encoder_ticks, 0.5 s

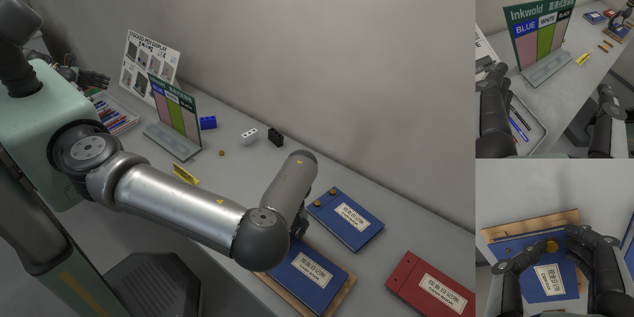R joints 92 77 -110 104 -73 -3 121, 425 -467 60, -1 0 -100, 100 -8 -1, 25, tips 0 -20 142, 23 23 147, 0 23 146, -23 22 147. L joints -57 42 80 129 -77 37 144, 300 400 262, 54 -66 -51, -71 -69 13, 126, tips 0 76 145, 23 -74 147, 0 -74 147, -23 -74 147. Torso joints 730. Base. Camera -13 -738 900, 48 52 -71, 72 -70 -4
3094,2924,797,3229,1221,2010,3424,25,0,-20,142,23,23,147,0,23,146,-23,22,147,1400,2525,2954,3519,1171,2464,3684,126,0,76,145,23,-74,147,0,-74,147,-23,-74,147,730,0,0,2048

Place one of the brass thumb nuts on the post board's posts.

3121,2919,764,3232,1227,2010,2655,26,0,-22,144,23,23,147,0,23,147,-23,23,147,1401,2526,2954,3519,1171,2464,3687,126,0,76,145,23,-74,147,0,-74,147,-23,-74,147,729,0,0,2048
